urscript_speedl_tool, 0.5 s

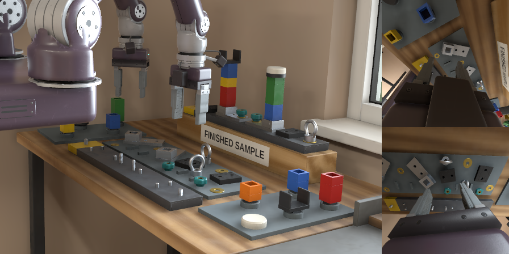R 6 313 1510, -1 100 0, 71 0 -70, 69. L -156 298 1731, 0 100 0, 99 0 -12, 56. Base. Camera 448, 1 22 98, 100 -4 0

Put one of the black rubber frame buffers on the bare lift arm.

speedl(in_tool([0.000, 0.000, 0.090, 0.00, 0.00, 0.00]), a=5) # right
rq_move(68) # right
speedl(in_tool([-0.001, -0.001, 0.090, 0.00, 0.00, 0.00]), a=5) # left
rq_move(103) # left
set_base([0.000, 0.000, 0.000])
